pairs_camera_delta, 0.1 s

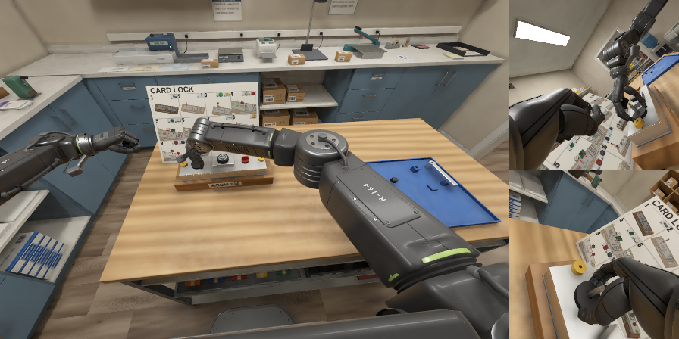R -207 -26 643, 0 65 76, -65 -58 50, 40, tips 13 14 105, 20 67 106, 5 66 105, -8 36 47, -19 35 43. L -364 -70 574, 59 23 77, -67 68 31, 0, tips 29 -54 85, 17 -35 54, 4 -34 54, -8 -32 49, -19 -32 46. Base. Head -5 48. Camera 552, 0 -67 -75

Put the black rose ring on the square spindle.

R: position x=+0 y=+0 z=+1 grip=-15 thumb thumb_x=+0 thumb_y=+4 thumb_z=-1 index index_x=+0 index_y=-2 index_z=+0 middle middle_x=+0 middle_y=-1 middle_z=+0 ring ring_x=+0 ring_y=+0 ring_z=+0 little little_x=+0 little_y=+0 little_z=+0 | L: position x=+0 y=+0 z=+0 rotation rx=+0.0 ry=-0.1 rz=+0.1 thumb thumb_x=+0 thumb_y=-1 thumb_z=+0 index index_x=+0 index_y=+0 index_z=+0 middle middle_x=+0 middle_y=+0 middle_z=+0 ring ring_x=+0 ring_y=+0 ring_z=+1 little little_x=+0 little_y=+1 little_z=+0 | base forward=+0 left=+0 turn_left=+0.0
